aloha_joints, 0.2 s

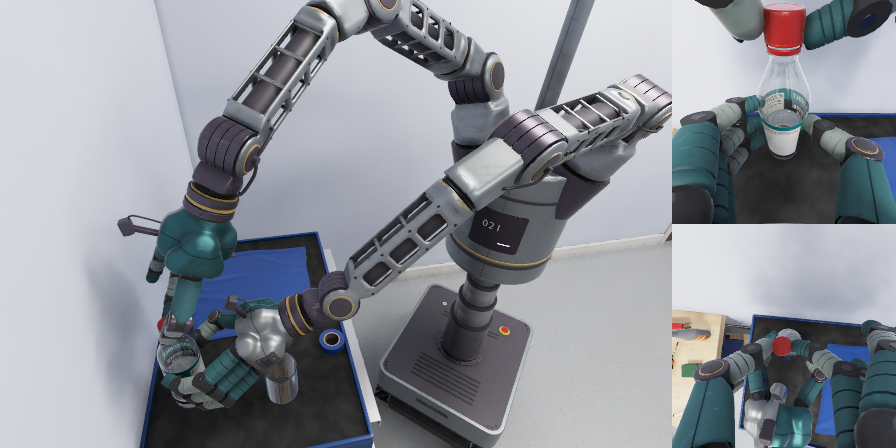R joints 11 51 4 64 136 -39 -36, 999 -415 245, 44 -17 -88, -60 -78 -15, 29, tips 0 -33 231, 37 136 226, 0 24 233, -37 137 226. L joints -21 89 -1 52 136 17 -73, 998 -408 101, 64 -64 -43, -70 -71 0, 64, tips 0 47 231, 37 -43 234, 0 -46 234, -37 -44 234. Torso joints 305. Camera 1224 85 834, -67 -42 -61, -55 84 2
[-0.370, 1.547, -0.020, 0.915, 2.370, 0.294, -1.274, 0.32, 0.000, 0.047, 0.231, 0.037, -0.043, 0.234, 0.000, -0.046, 0.234, -0.037, -0.044, 0.234, 0.185, 0.890, 0.068, 1.122, 2.380, -0.681, -0.625, 0.14, 0.000, -0.033, 0.231, 0.037, 0.136, 0.226, 0.000, 0.024, 0.233, -0.037, 0.137, 0.226, 0.305]

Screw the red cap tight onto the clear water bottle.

[-0.372, 1.552, -0.023, 0.912, 2.375, 0.295, -1.277, 0.25, 0.000, 0.028, 0.227, 0.037, -0.035, 0.232, 0.000, -0.034, 0.232, -0.037, -0.035, 0.232, 0.151, 0.901, 0.031, 1.107, 2.374, -0.703, -0.532, 0.07, 0.000, -0.016, 0.225, 0.037, 0.126, 0.232, 0.000, -0.004, 0.222, -0.037, 0.126, 0.231, 0.305]
